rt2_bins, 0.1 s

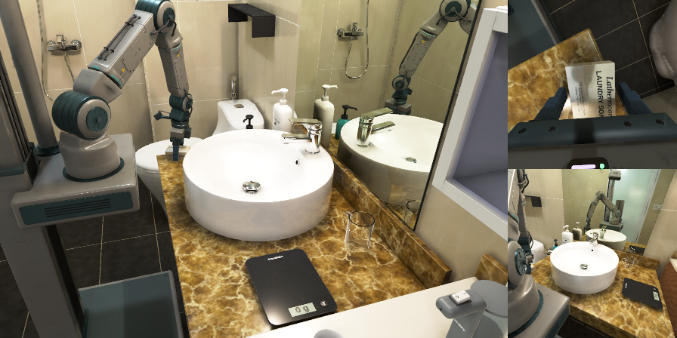R 332 353 17, -12 5 -99, 34 94 1, 82. Camera 210 -1033 730, 26 82 -50, 95 -30 1

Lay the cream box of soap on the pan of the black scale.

0 128 128 128 128 128 126 158
